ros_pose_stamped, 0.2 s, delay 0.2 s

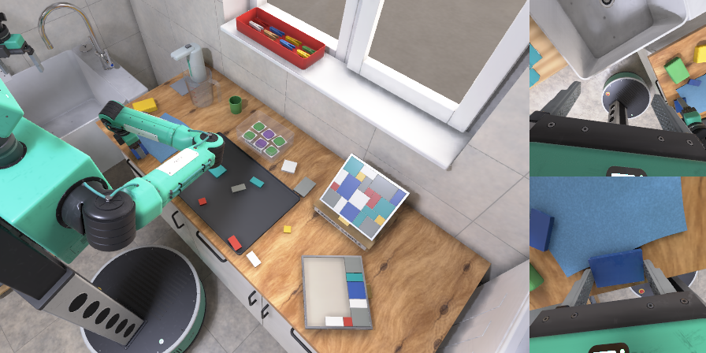R 412 141 25, 10 -3 -99, -34 -94 0, 77. L 348 508 303, 0 0 -100, 59 -80 0, 110. Base. Camera -38 -731 1065, 48 29 -83, 52 -85 0
right_pose: {position: {x: 0.4123, y: 0.1410, z: 0.0252}, orientation: {x: 0.984, y: -0.170, z: 0.050, w: 0.007}}
right_gripper: {position: 0.0768}
left_pose: {position: {x: 0.3483, y: 0.5080, z: 0.3027}, orientation: {x: 0.950, y: 0.313, z: -0.002, w: 0.001}}
left_gripper: {position: 0.1100}
base: {forward: 0.0000, left: 0.0000, turn_left: 0.000}

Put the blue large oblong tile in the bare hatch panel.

right_pose: {position: {x: 0.4183, y: 0.0766, z: 0.0554}, orientation: {x: 0.985, y: -0.164, z: 0.047, w: 0.009}}
right_gripper: {position: 0.0707}
left_pose: {position: {x: 0.3482, y: 0.5076, z: 0.3029}, orientation: {x: 0.950, y: 0.313, z: -0.002, w: 0.001}}
base: {forward: 0.0000, left: 0.0001, turn_left: 0.000}
